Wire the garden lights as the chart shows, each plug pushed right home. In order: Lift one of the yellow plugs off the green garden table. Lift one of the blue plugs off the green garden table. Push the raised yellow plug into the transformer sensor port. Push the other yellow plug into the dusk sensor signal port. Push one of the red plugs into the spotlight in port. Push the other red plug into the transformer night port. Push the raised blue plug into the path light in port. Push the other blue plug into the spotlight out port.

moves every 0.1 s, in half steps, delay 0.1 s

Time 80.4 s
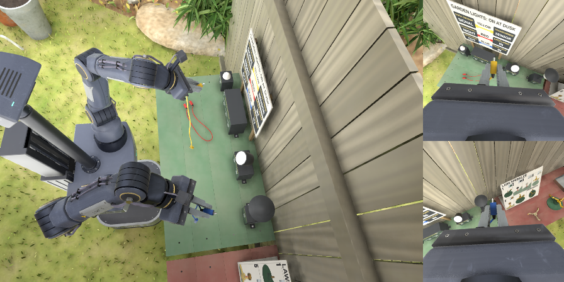C567 R510675275572567482476500403014e407684272 L500683381563570532545500411014e407682400

R503502520500496500500 L503492544501504498500
R505504523498494499500 L505490548501504498500
R508504523498494499500 L507492552502504497500
R507504525500494500500 L507492559501504496500
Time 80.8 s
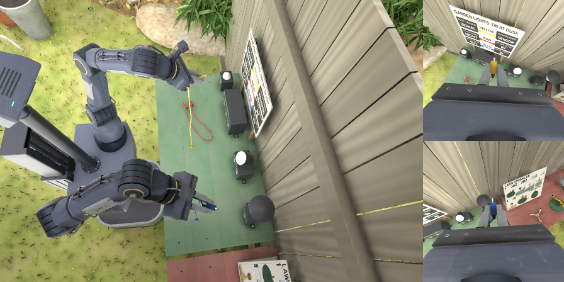C567 R512676279573566485479500402014e408684272 L502682390565569531543500410014e405681405

R506506529501492498500 L505492565501504496500
R510506531501492498500 L506492571501506496500
R511504533500492500500 L507492576502506497500
R515504535500490500500 L510494583503506495500
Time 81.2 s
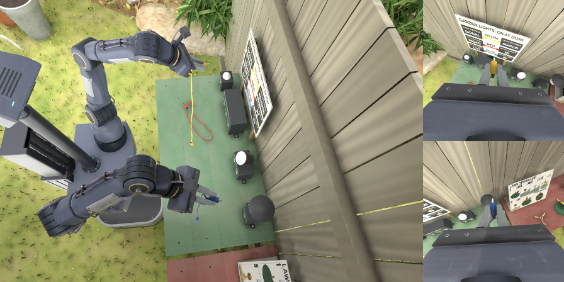C567 R514678284574566488484500401014e409684273 L504681401568568530540500408014e402682411

R515506535498490499500 L510496583502506494500
R513506536500490497500 L512496587502508494500
R515504538500490497500 L516496588502508494500
R515506538501490498500 L515498589502506494500
